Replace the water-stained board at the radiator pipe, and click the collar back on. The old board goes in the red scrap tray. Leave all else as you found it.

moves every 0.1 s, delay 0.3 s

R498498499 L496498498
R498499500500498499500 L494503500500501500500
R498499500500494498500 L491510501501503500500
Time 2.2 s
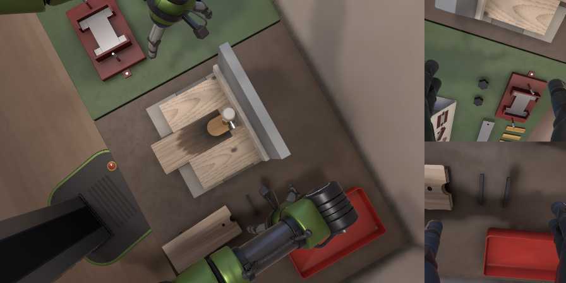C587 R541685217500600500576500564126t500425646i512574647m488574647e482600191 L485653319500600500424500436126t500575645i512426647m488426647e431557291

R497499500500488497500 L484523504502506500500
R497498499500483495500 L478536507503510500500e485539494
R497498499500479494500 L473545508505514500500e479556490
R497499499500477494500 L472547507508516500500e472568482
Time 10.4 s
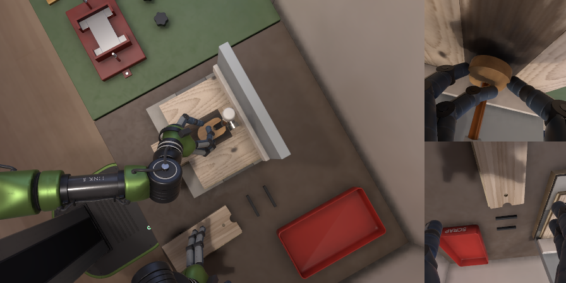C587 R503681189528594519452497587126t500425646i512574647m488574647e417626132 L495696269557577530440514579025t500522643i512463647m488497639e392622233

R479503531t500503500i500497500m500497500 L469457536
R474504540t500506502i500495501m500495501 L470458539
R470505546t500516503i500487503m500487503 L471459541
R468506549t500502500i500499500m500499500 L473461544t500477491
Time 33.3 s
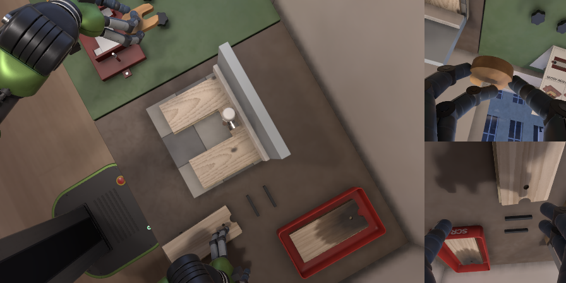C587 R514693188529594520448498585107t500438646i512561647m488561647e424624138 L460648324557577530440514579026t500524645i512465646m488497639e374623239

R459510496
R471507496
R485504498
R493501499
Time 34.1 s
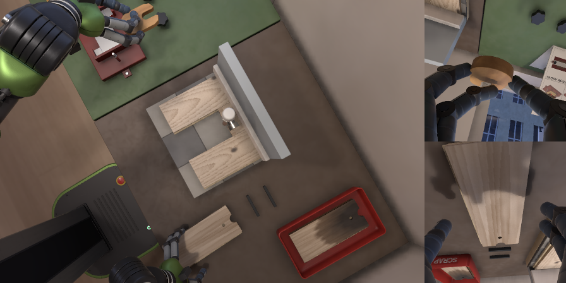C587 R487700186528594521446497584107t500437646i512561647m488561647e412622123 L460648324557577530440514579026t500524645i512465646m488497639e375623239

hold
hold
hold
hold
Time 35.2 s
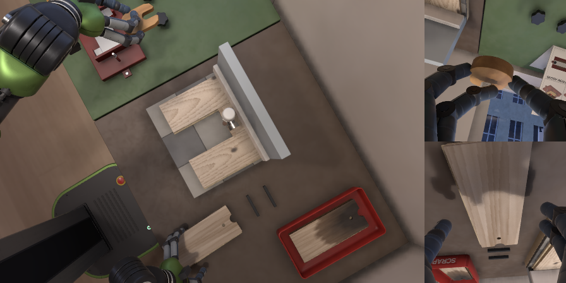C587 R487701186528594521446497584107t500437646i512561647m488561647e412622123 L460648324557577530440514579026t500524645i512465646m488497639e375623239

R509522504
R509524504
R506522503
R504518502
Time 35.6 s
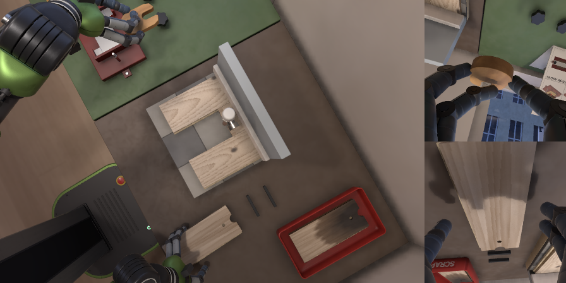C587 R489704187527594521446497584107t500437646i512561647m488561647e413623125 L460648324557576530440514579026t500524645i512465646m488497639e375623239

R501514501
hold
R500503500
hold
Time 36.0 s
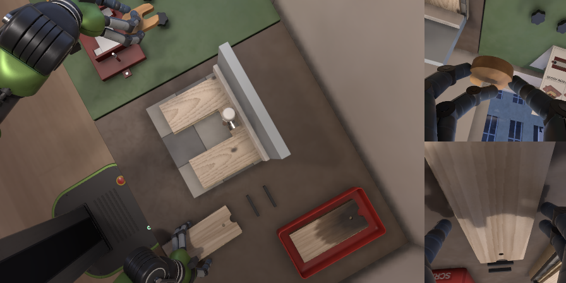C587 R491712188527594521446497584107t500437646i512561647m488561647e417623130 L460648324557577530440514579026t500524645i512465646m488497639e375623239

Rt500504500i500497500m500496500
Rt500511500i500489500m500489500
Rt500511500m500489500
Rt500504500i500498500m500497500
Rt500515501i500490501m500489501
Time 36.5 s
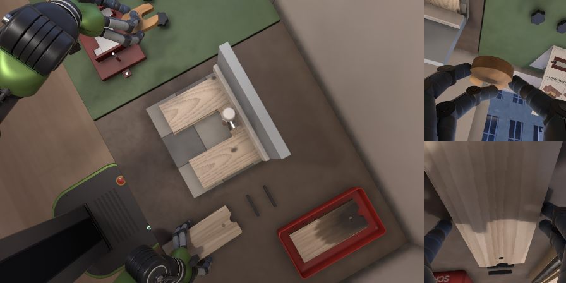C587 R491713188527594521446497584106t500438646i512561647m488561647e418623131 L460648324557577530440514579026t500524645i512465646m488497639e375623239

Rt500530498i500479500m500478500
Rt500539494i500471498m500470498
Rt500537495i500471498
Rt500538493i500468497m500467497
Rt500537494m500468497
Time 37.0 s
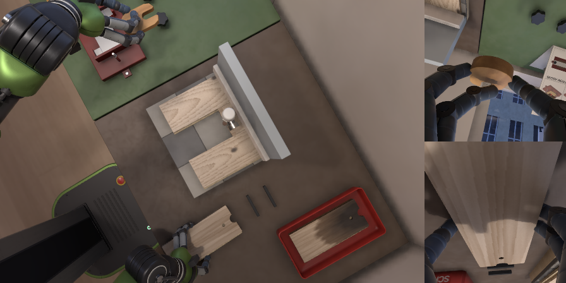C587 R492713188527594521446497584089t500447646i512553647m488554647e418623131 L460648324557577530440514579026t500524645i512465646m488497639e375623239

R499499499t500536494i500469497
R498495499t500534495i500471497m500470497
R498490500501501500500t500533496i500472498m500471498
R496480501t500532496i500473498m500472498
R494472504t500530497i500475499m500474499
R486469512500501499500t500529497i500476499m500475499
R478472521t500528498i500477499m500476499
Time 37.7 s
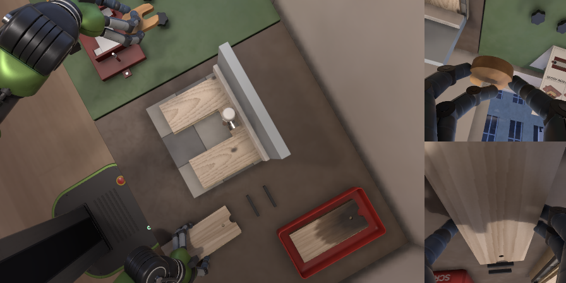C587 R491712188527594521446496584088t500448645i512553647m488553647e417623130 L460648324557577530440514579026t500524645i512465646m488497639e375623239

R469481532500502499500
R464490540t500527498i500478499m500477499
R460496546501502500500
R459499547501502500500
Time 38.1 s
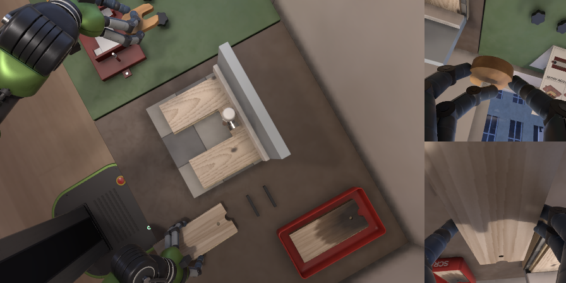C587 R486702193528594521447497585089t500447645i512553647m488553647e416623127 L460648324557576530440514579026t500524645i512465646m488497639e375623239

R458500547501502500500
R458500547501502500500
R458499547501502500500
R459499547501502500500
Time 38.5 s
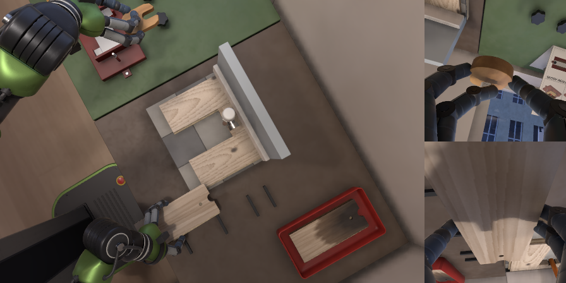C587 R473701208529593520449497586089t500448645i512553647m488553647e421624132 L460648324557577530440514579026t500524645i512465646m488497639e375623239

R463502545
R467505542501501500500
R473508537 L500499499
R478509531
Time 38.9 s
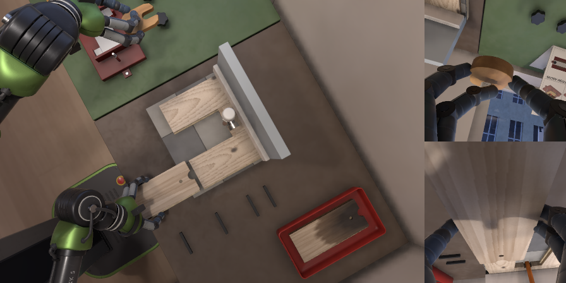C587 R459701224531593520451497587089t500448645i512553647m488553647e424624144 L460648324557577530440514579026t500524645i512465646m488497639e375623239

R484507523
R489505515
hold
R498501503
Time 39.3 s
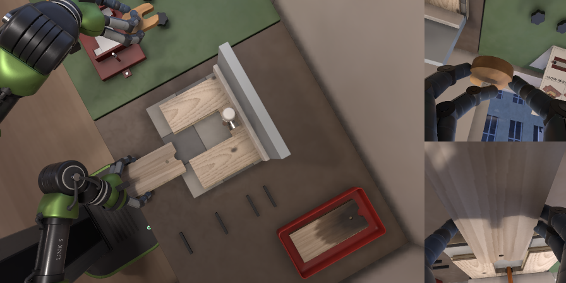C587 R450704237531593520452497588089t500448645i512553647m488553647e423621159 L460648325557577530440514579026t500524645i512465646m488497639e375623239

R499500500
hold
hold
hold
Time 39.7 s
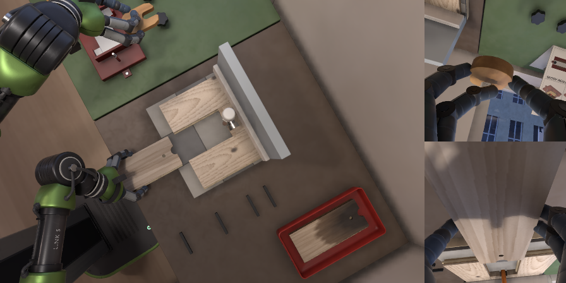C587 R448705240531593520452496588089t500448645i512553647m488553647e423620164 L460648324557577530440514579026t500524645i512465646m488497639e375623239

hold
R500499498
hold
hold
R500498498
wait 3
R501504501499502499500
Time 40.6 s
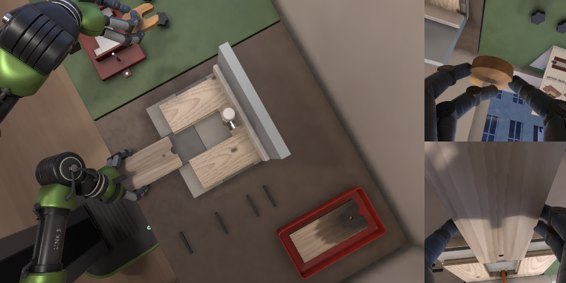C587 R448705240531593521452496588089t500448645i512553647m488553647e423620164 L460648324557577530440514579026t500524645i512465646m488497639e375623239

R503507503499503498500
R505507505499503499500
R507505505499502500500
R507502504
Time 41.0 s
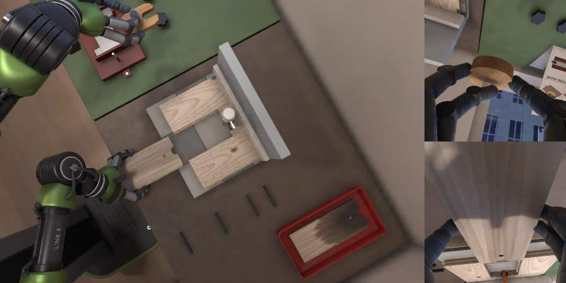C587 R449706240531593520453497588089t500448645i512553647m488553647e423620164 L460648324557577530440514579026t500524645i512465646m488497639e375623239

R507500503
R504499502
R502499502
R501499502
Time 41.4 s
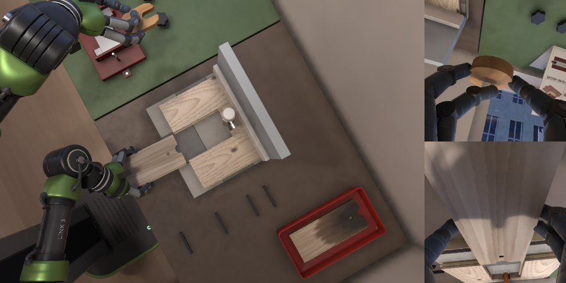C587 R451708242532593518455498589089t500448645i512553647m488553647e423618170 L460648325557577530440514579026t500524645i512465646m488497639e375623239

R501499501501500500500
hold
hold
hold
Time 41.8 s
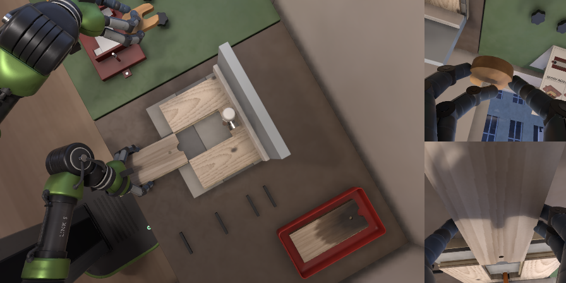C587 R452708243532593518455498589089t500448645i512553647m488553647e424617172 L460648324557577530440514579026t500524645i512465646m488497639e375623239

hold
R501499499501500501500
R502499499501499501500
R504499500
R505499500500498500500
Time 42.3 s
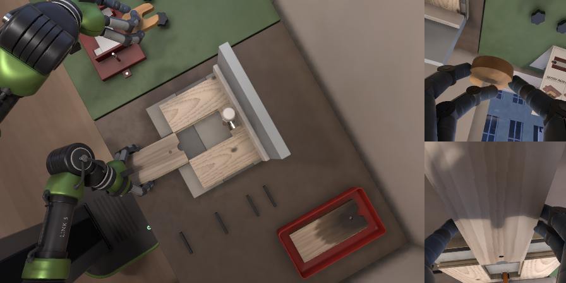C587 R452708243532593519455498589089t500448645i512553647m488553647e424617171 L460648324557577530440514579026t500524645i512465646m488497639e375623239

R507499500500498499500
R511499502
R514499503500499499500
R518499507500499499500
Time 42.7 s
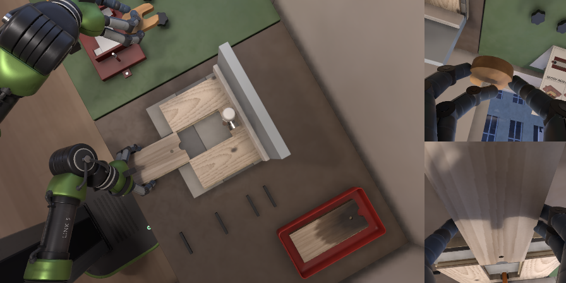C587 R454708244531593520453497588089t500448645i512553647m488553647e424618171 L460648324557577530440514579026t500524645i512465646m488497639e375623239

R520500508
R522500510
R522499511501500499500
R521499510t500526498i500479499m500478499
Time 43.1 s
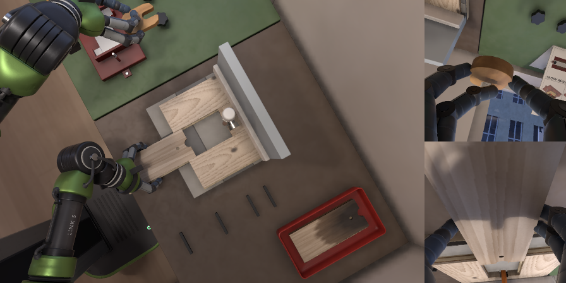C587 R459708246531593520452497588089t500448645i512553647m488553647e426617173 L460648324557576530440514579026t500524645i512465646m488497639e375623239

R518500508t500520500i500484500m500483500
R512500505t500507500i500495500m500494500
Rt500499500i500501500m500501500
Rt500498500i500502500m500502500
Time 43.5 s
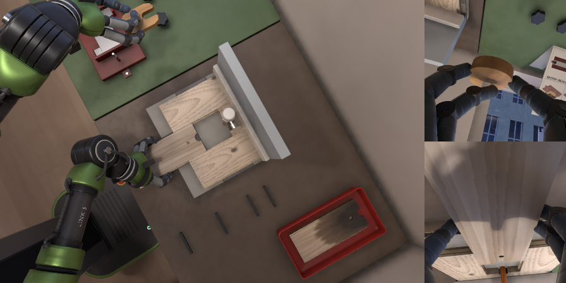C587 R466708250532593521452497588089t500448645i512553647m488553647e429614178 L460648324557577530440514579026t500524645i512465646m488497639e375623239

Rt500497500i500503500m500503500
Rt500496500i500504500m500504500
Rt500491500i500507500m500507500
Rt500493500i500505500m500505500
hold
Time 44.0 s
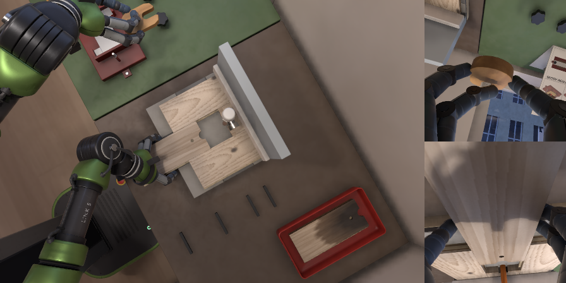C587 R468709251532592521452497588095t500445645i512556646m488557647e430613181 L460648324557577530440514579026t500524645i512465646m488497639e375623239

hold
R499499498
R496499496
R491499494
R482499489499500501500
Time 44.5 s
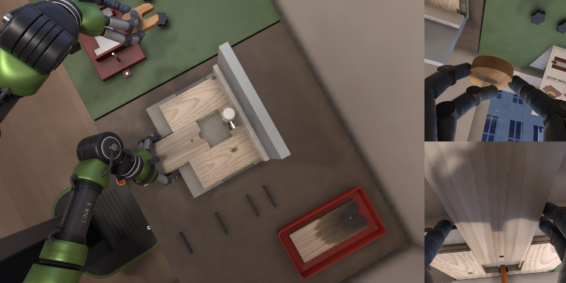C587 R468709251532592521452497588107t500437645i512562647m488562647e430613181 L460648324557577530440514579026t500524645i512465646m488497639e375623239

R473499485499500502500
R468499482499500502500
R467499481499500502500
R473500484500500502500
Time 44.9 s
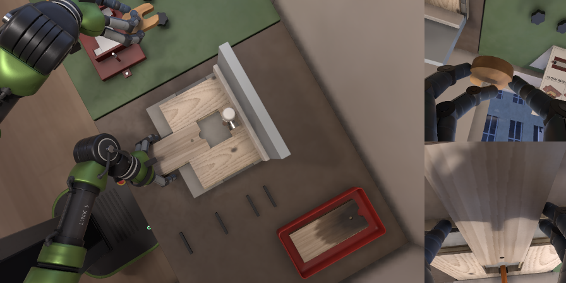C587 R466709249532593520452497588107t500437645i512562647m488562647e429614179 L460648325557577530440514579026t500524645i512465646m488497639e375623239

R481500489
R490500493500500501500
hold
hold
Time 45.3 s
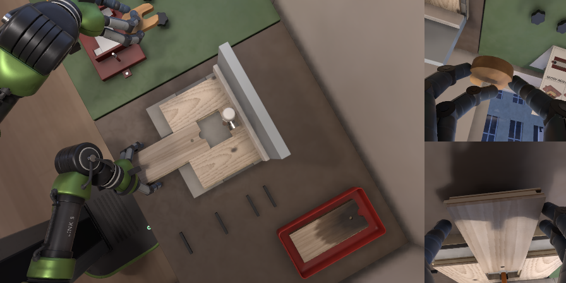C587 R455708244530593519452497588107t500437645i512562647m488562647e425617171 L460648324557576530440514579026t500524645i512465646m488497639e375623239

Rt500505500i500496500m500496500
Rt500512500i500488500m500488500
Rt500510501i500493501m500493501
Rt500503500i500498500m500498500
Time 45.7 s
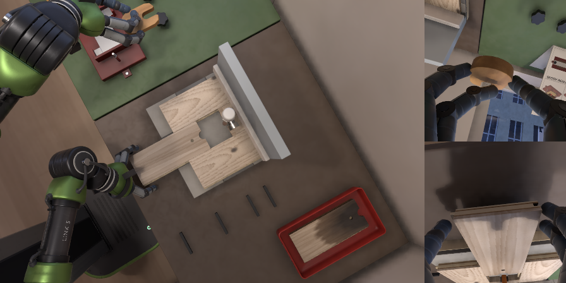C587 R453709242529594519452497588107t500437645i512562647m488562647e424618169 L460648325557577530440514579026t500524645i512465646m488497639e375623239

Rt500505500i500497500m500497500
Rt500520500i500484500m500484500
Rt500534496i500473499m500473499
Rt500540494i500468498m500468498
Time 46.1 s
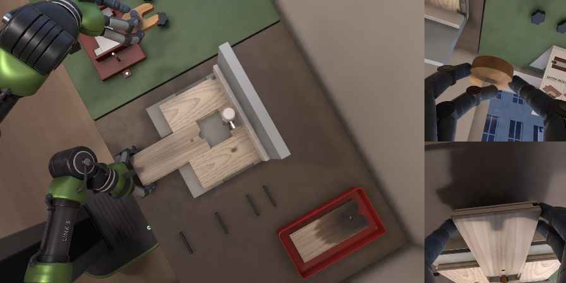C587 R453709242529594519452497588092t500446645i512555647m488555647e424618169 L460648324557577530440514579026t500524645i512465646m488497639e375623239

Rt500537494i500470498m500470498
Rt500534495i500471498m500471498
R500499499t500530497i500473499m500473499
R503499501t500527497i500476499m500475499
R507499503t500525498i500477499m500477499
R514499507t500524499i500478500m500478500
R520499510t500524499i500479500m500479500
R525499513t500523499i500480500m500480500
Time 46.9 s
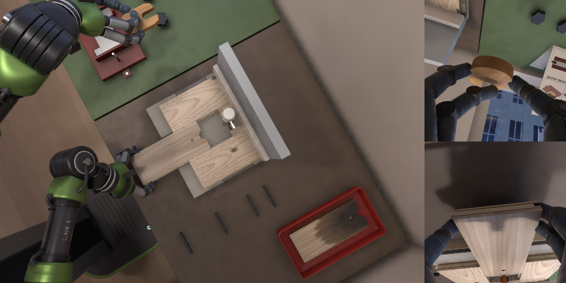C587 R453709243529594519452497588089t500448645i512554647m488554647e424618169 L460648324557576530440514579026t500524645i512465646m488497639e375623239

R527499514
R525499512
R520499510
R515499507
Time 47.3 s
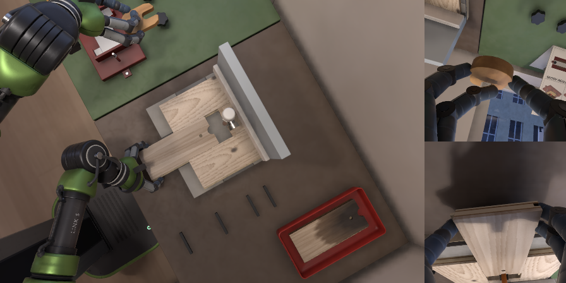C587 R460709246529594519452497588089t500448645i512554647m488554647e427616174 L460648324557577530440514579026t500524645i512465646m488497639e375623239

R511499505
R508499503
R506499502
R504499501
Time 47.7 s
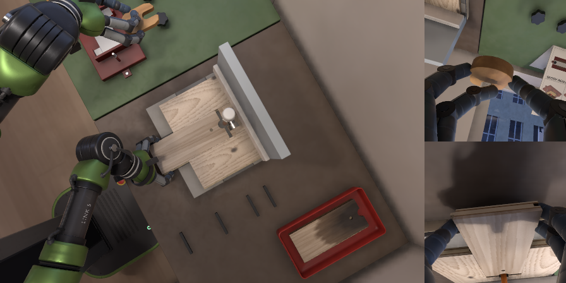C587 R467709250529594519452497588089t500448645i512554647m488554647e430613180 L460648325557577530440514579026t500524645i512465646m488497639e375623239

hold
hold
hold
hold
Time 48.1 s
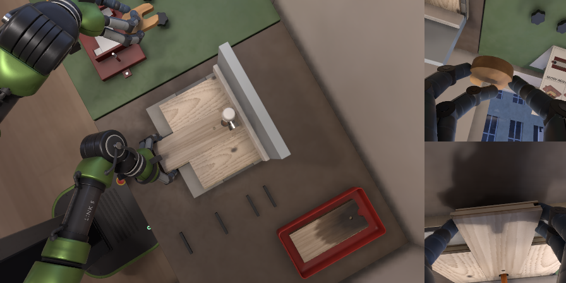C587 R469709251529594519452497588089t500448645i512554647m488554646e431612183 L460648324557576530440514579026t500524645i512465646m488497639e375623239

R500499499
R498499498t500518499i500485500m500485500
Rt500506500i500495500m500495500
Rt500499500i500501500m500501500
Rt500498500i500502500m500502500
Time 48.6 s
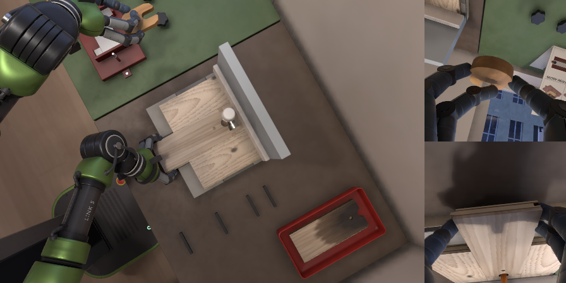C587 R469709251529594519452497588089t500448645i512554647m488554646e431612183 L460648324557576530440514579026t500524645i512465646m488497639e375623239

Rt500497500i500503500m500503500
Rt500496500i500504500m500504500
Rt500489500i500509500m500509500
Rt500491500i500506500m500506500
hold
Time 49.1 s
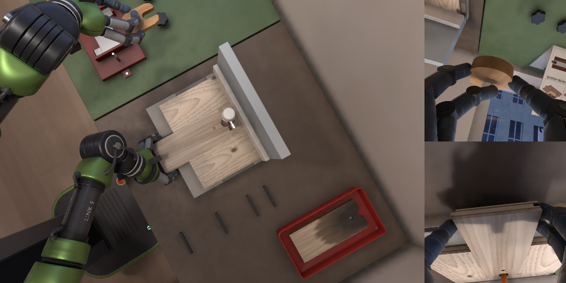C587 R468709251529594519452497588094t500445645i512556646m488556646e431612182 L460648325557577530440514579026t500524645i512465646m488497639e375623239

Rt500499500
R500498499
R499493498
R498486497t500500501 L500499498
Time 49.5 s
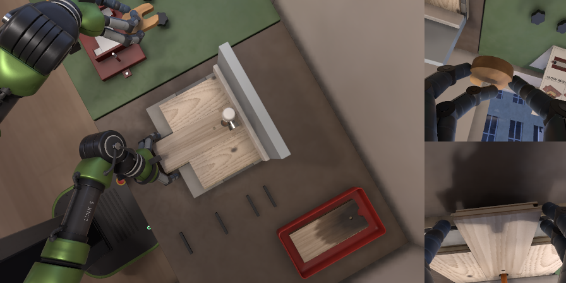C587 R468709251529594519452497588110t500435645i512563647m488563647e431612182 L460648324557577530440514579026t500524645i512465646m488497639e375623239

R499474493 L501502494
R501465487t500498500i500502500m500502500 L504507489
R508466472 L508515479
R515472458t500497500i500503500m500503500 L513522470
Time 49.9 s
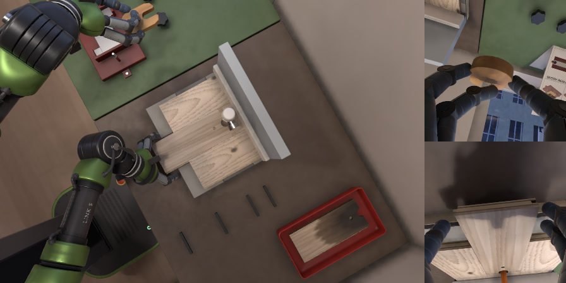C587 R468706251529594519452497588110t500436645i512563647m488563647e430613180 L460648324557576530440514579026t500524645i512465646m488497639e375623239

R521478448 L517529462
R523482444t500497500i500503500m500503500 L519534458500500499500
R524484443 L520536456t500476491
R524485443t500498500i500503500m500503500 L520536455
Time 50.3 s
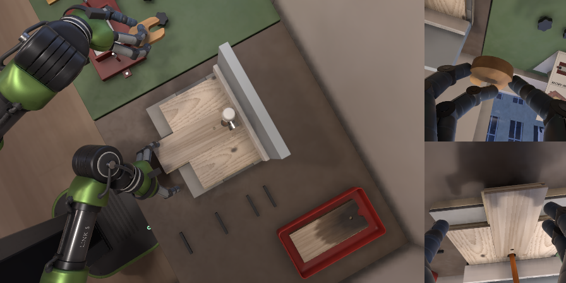C587 R471695241529594519452497588115t500433645i512565647m488566646e429619167 L463654318557576530440514579026t500524645i512465646m488497639e373623237

R524485443t500498500 L520536455
R524485444t500497500i500503500m500502500 L520536456500500499500
R524484444 L521534457
R523484444t500497500i500503500m500503500 L522532458
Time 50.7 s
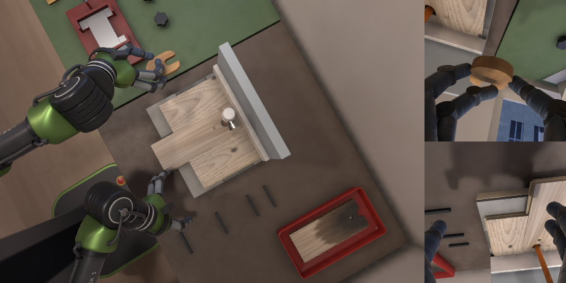C587 R481689220528594520452496588122t500430645i512569646m488569646e426623145 L471668301557576531440514579026t500524645i512465646m488497639e371624234

R523485444 L524528460
R523485445t500498500i500502500m500503500 L525525462500501499500
R522486448 L526522465
R519487454t500499500i500501500 L526520467
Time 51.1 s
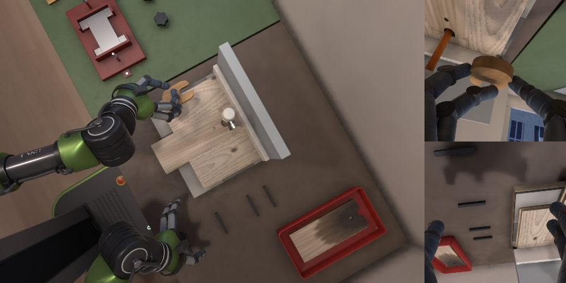C587 R488684203528594520452496588126t500427645i512572646m488572646e422624135 L478678288558575531440514578026t500524645i512465646m488497639e373623234

R514490464 L526518469
R510492474 L525515471499500500500
R505495485 L521511477
L515508483
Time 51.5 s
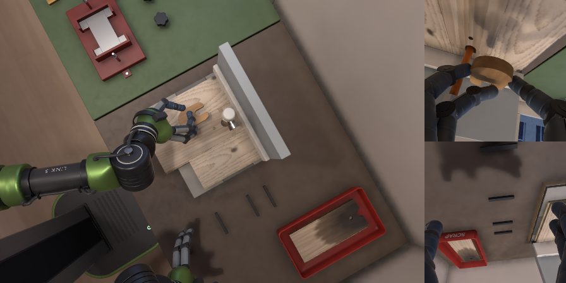C587 R496680186528594520452496588126t500425645i512574646m488574646e414623127 L487686277559575531440514579026t500524645i512465646m488497639e381623234

L508504490
L503501496
hold
hold
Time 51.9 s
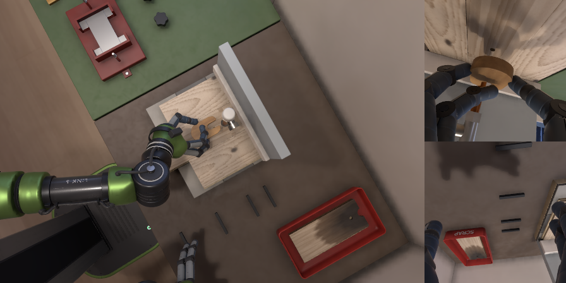C587 R498678181529594519452496588126t500425645i512574646m488574646e411622126 L495690269558575531440515579026t500524645i512465646m488497639e389621233

hold
hold
L499500501
R499500501
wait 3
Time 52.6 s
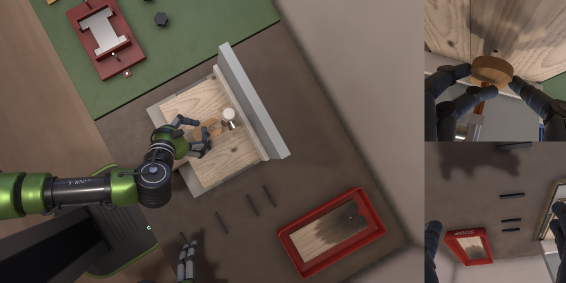C587 R498678181529594519452497588126t500425645i512574646m488574646e411622126 L495690269558575530440515579026t500524645i512465646m488497639e390620233

L502503502
L506508504501501500500
L511514507501502500500
L514517508502502500500
L515518509501502500500
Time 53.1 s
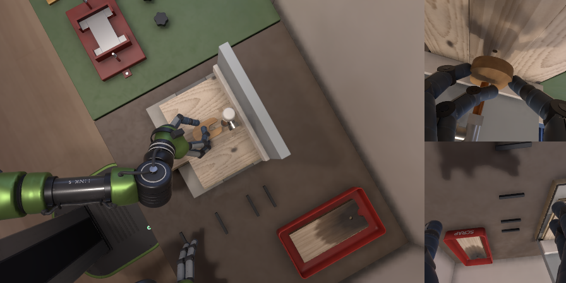C587 R498679181529594519452497588126t500425645i512574646m488574646e411622126 L495691269558575530440515579026t500524645i512465646m488497639e391620233

L516516509501501500500
L515512509501501500500
L512509507
L507506504
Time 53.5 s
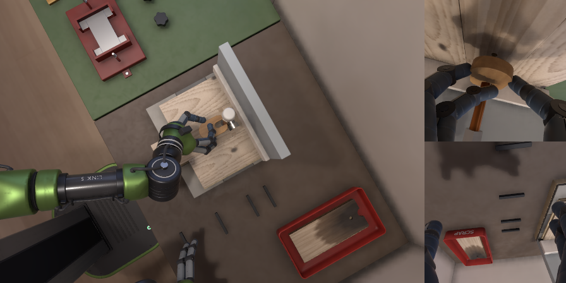C587 R498679181529594519452497588126t500425645i512574646m488574646e411622126 L500696271559575530442514580026t500524645i512465646m488497639e398618234

L503505502
L500505501
L500506501499500501500
L501505501497500505500
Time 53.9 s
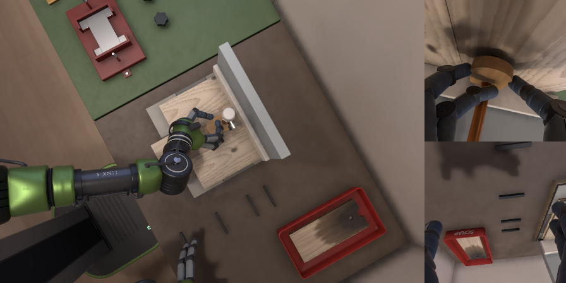C587 R498679181529594519452497588126t500425645i512574646m488574646e411622126 L505700274559575530442513581026t500524645i512465646m488497639e406614236

L501505501495500510500
L501505502493500513500
L501504502493500513500
L501503501495500509500
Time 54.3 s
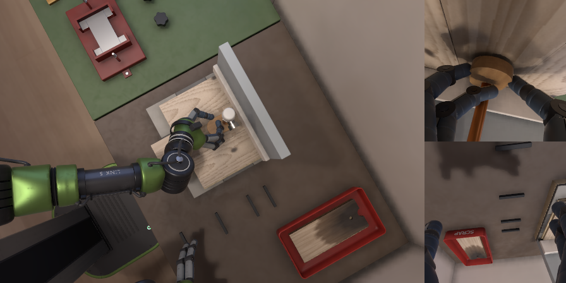C587 R498678181529594519452497588126t500425645i512574646m488574646e411622126 L505702274558576530442513581026t500524645i512465646m488497639e409613236

hold
L500501501
L500500501t500482494i500531490
L500499501t500494498i500511498
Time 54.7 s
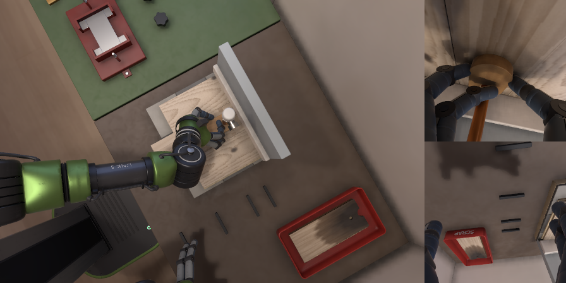C587 R498679181529594519452497588126t500425645i512574646m488574646e411622126 L505703274547585523441511580026t500524645i512465646m488497639e417608238

Lt500501500i500499500m500499500
Lt500502500i500498500m500498500
Lt500503500i500498500m500496500
Lt500504500i500497500m500495501
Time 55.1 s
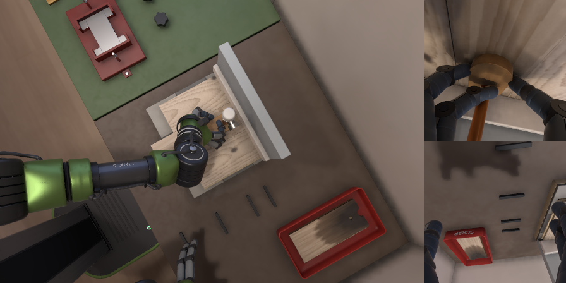C587 R498679181529594519452497588126t500425645i512574646m488574646e411622126 L505703274546586523440511580026t500524645i512464646m488497639e417608238

Lt500514500i500488500m500474505
Lt500519501i500486501m500467507
Lt500520500i500491501m500462506
Lt500516500i500499501m500462504
